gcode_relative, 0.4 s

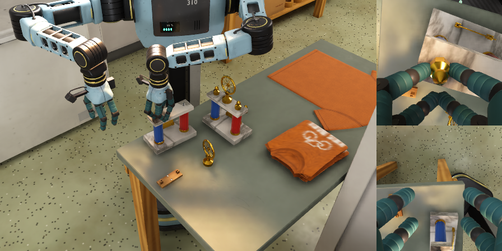R 436 -282 240, 0 0 -100, -87 -49 0, 49, tips 19 -33 131, 19 33 131, -19 32 131, -19 -32 131. L 353 -104 155, 0 0 -100, -71 70 1, 14, tips 19 16 130, 19 -15 130, -19 -6 130, -19 4 131. Base. Camera 1320 -154 985, -73 11 -67, 15 99 0

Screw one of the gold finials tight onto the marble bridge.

T1 G91 G1 X0.0 Y0.0 Z0.0 A0.0 B0.0 C0.0 S49.9
T2 G91 G1 X2.3 Y-4.1 Z0.5 A0.0 B-0.3 C-16.1 S0.2
